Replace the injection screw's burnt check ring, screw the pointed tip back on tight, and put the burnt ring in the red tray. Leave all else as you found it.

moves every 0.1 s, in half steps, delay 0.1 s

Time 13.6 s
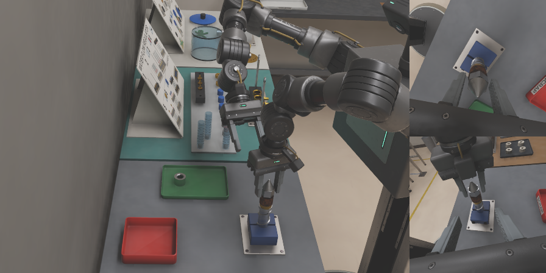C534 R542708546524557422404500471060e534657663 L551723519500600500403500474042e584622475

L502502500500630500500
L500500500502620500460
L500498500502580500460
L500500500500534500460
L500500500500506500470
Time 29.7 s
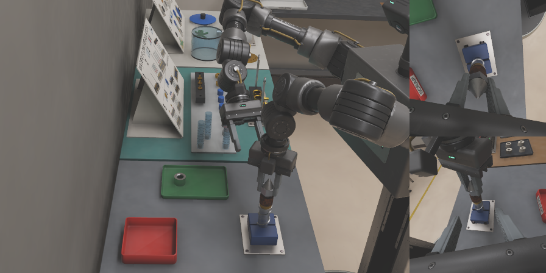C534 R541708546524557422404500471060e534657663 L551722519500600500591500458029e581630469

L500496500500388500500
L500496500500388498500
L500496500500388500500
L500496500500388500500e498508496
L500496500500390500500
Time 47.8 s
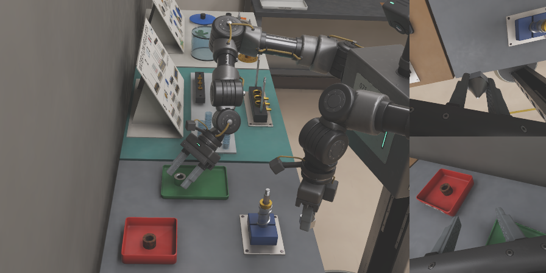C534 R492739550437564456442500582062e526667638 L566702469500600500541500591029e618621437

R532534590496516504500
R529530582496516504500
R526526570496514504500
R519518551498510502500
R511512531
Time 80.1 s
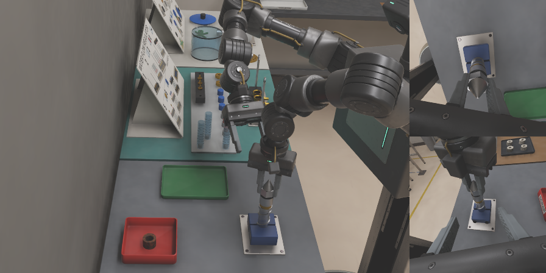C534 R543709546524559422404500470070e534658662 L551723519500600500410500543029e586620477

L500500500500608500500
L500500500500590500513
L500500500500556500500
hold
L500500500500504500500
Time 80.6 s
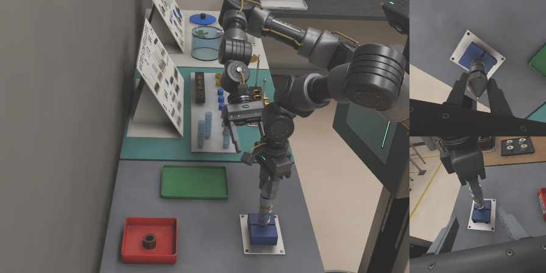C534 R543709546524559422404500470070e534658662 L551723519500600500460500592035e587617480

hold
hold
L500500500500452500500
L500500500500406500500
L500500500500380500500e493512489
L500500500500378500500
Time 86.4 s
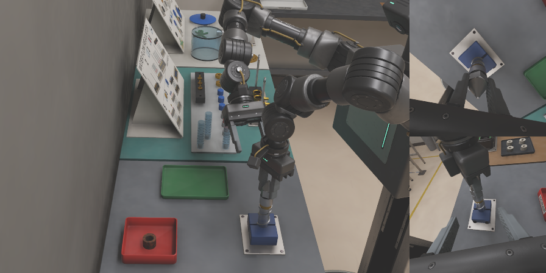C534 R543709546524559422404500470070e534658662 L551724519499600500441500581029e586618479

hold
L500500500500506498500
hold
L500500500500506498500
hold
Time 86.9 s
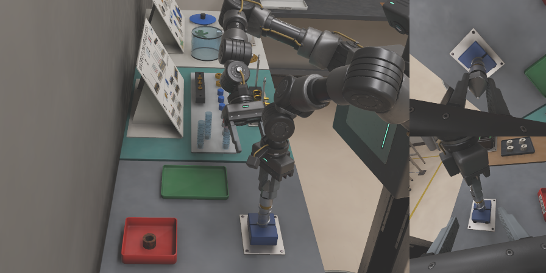C534 R543709546524559422404500470070e534658662 L551724519500600500443500582029e586618479

L500500500500506498500
hold
L500500500500506498500
hold
L500500500500506498500
L500500500500500500500
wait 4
L500500500500500500521
hold
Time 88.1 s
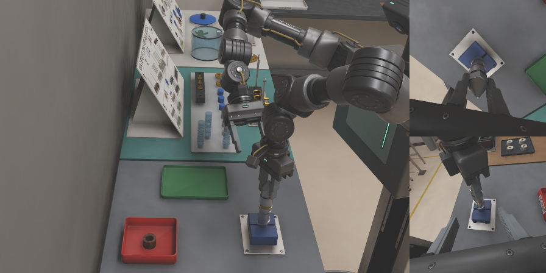C534 R543709546524559422404500470070e534658662 L551724519500600500445500583029e586618479

hold
hold
hold
hold
L500496500500500500505
L500490500
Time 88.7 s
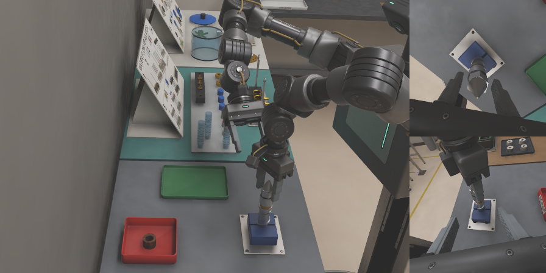C534 R543709546524559422404500470070e534658662 L551724519500600500445500583050e586618479

L500476500500500500506
L502460498
L503444492500500500506
L506438481
L511438463500500500506
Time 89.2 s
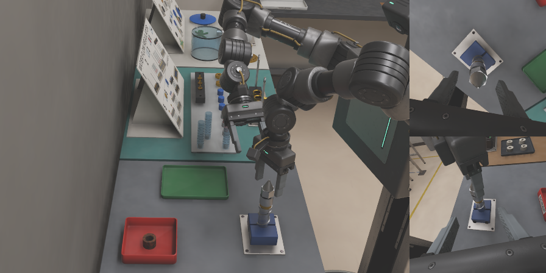C534 R543709546524558422404500470070e534658662 L551716519500600500445500583067e590614478

L517442444
L520444430500500500506
L523446422e566470456
L521448426e560480454
L520454434e548494450
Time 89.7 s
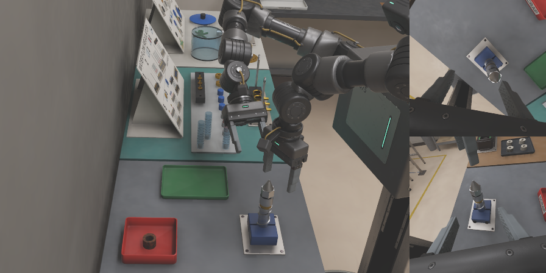C534 R543709546524559422404500470070e534658662 L555702505499600500445499583079e604606469

L515464446
L511476461
L506488479
hold
hold
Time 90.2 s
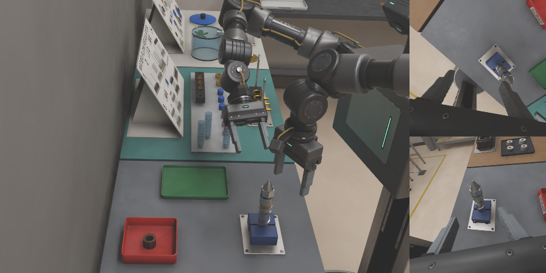C534 R543709546524559423404500470070e534658662 L559694493499600500445499583079e613605460

L500500500
hold
hold
hold
hold
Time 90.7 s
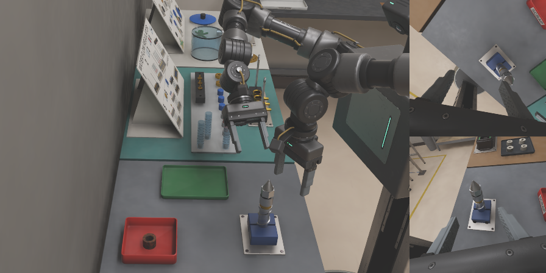C534 R543709546524559422404500470070e534658662 L559694493500600500445500583079e613605460

hold
hold
hold
hold
hold
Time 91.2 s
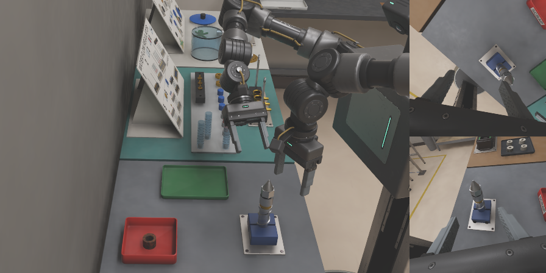C534 R543709546524559422404500470070e534658662 L559694493500600500445500583079e613605460

hold
hold
hold
hold
hold
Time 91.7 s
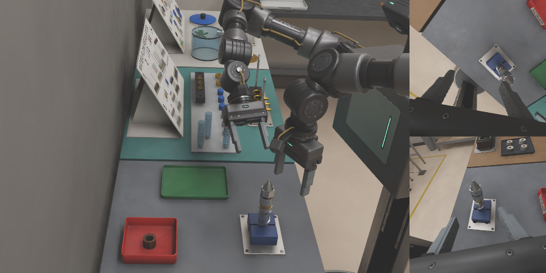C534 R543709546524559422404500470070e534658662 L559694493500600500445500583079e613605460

done
